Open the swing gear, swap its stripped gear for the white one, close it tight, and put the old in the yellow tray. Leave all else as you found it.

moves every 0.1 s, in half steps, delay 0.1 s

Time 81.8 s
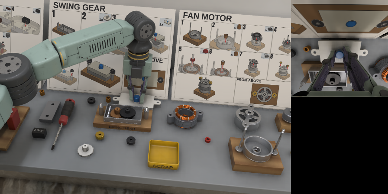C538 R499658457500600501600500492020e428606402

R500502500500500500515
hold
hold
hold
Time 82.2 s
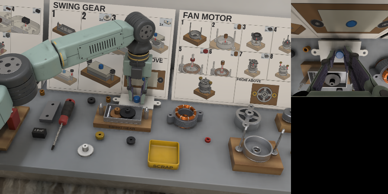C538 R499659457500600501600500492027e428607402

hold
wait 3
R500488500
R499476498500506500495
R498456497500544500500
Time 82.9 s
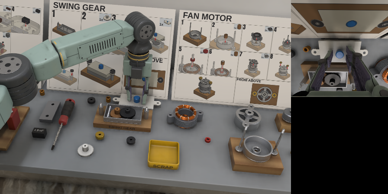C538 R499658457500600501600500492035e428606402

R496448489500584500500
R488452463500602500500
R480466438500608500500
R474484427498606501500
